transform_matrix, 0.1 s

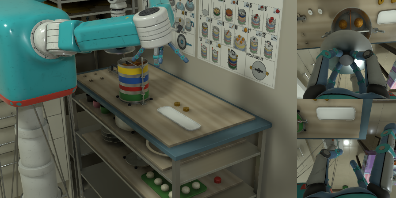R 366 -334 290, 0 0 -100, -77 -64 0, 31, tips 0 -22 123, 96 0 109, 0 22 123, -90 0 114. L 434 25 260, 0 1 -100, 57 -82 0, 28, tips 0 20 122, 21 0 122, 0 -22 122, -21 0 121. Base. Camera -492 -1446 750, 54 74 -39, 80 -60 -2
right matrix: 0.644 -0.765 0.002 0.366 -0.765 -0.644 -0.004 -0.334 0.005 0.001 -1.000 0.290; gripper: 0.031; thumb: 0.000 -0.022 0.123; index: 0.096 0.000 0.109; middle: 0.000 0.022 0.123; ring: -0.090 0.000 0.114
left matrix: 0.819 0.574 0.003 0.434 0.574 -0.819 0.005 0.025 0.006 -0.003 -1.000 0.260; gripper: 0.028; thumb: 0.000 0.020 0.122; index: 0.021 0.000 0.122; middle: 0.000 -0.022 0.122; ring: -0.021 0.000 0.121
base: 0.000 0.000 0.000

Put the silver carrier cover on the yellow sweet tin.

right thumb: 0.000 -0.021 0.123; index: 0.095 0.000 0.109; middle: 0.000 0.023 0.124; ring: -0.094 0.000 0.110
left matrix: 0.765 0.644 0.001 0.430 0.644 -0.765 -0.003 0.006 -0.002 0.003 -1.000 0.261; gripper: 0.013; thumb: 0.000 0.010 0.117; index: 0.004 0.000 0.114; middle: 0.000 -0.004 0.113; ring: -0.005 0.000 0.114
